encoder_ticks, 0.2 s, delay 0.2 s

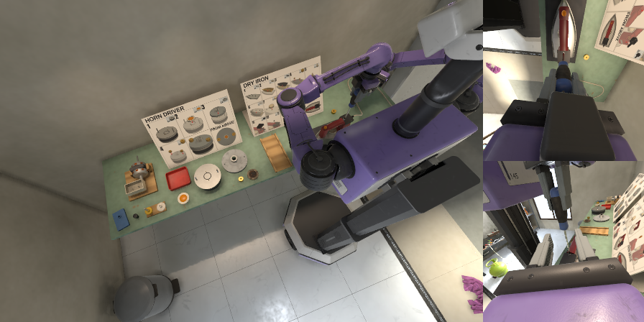R joints 95 71 50 94 143 106 -159, 371 -240 241, -39 92 -6, 92 39 0, 43. L joints 80 -9 103 91 -51 -133 -133, 335 -154 285, 1 1 -100, 99 -16 0, 29. Torso joints 840. Base. Camera -103 511 1108, 42 -11 -90, -42 -90 -9
3126,2852,2621,3119,3674,3258,240,43,2959,1941,3221,3080,1466,534,538,29,840,0,0,2048

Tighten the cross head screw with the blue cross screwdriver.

3130,2855,2622,3122,3673,3259,244,43,3062,1953,3160,3072,1495,657,909,27,838,0,0,2048
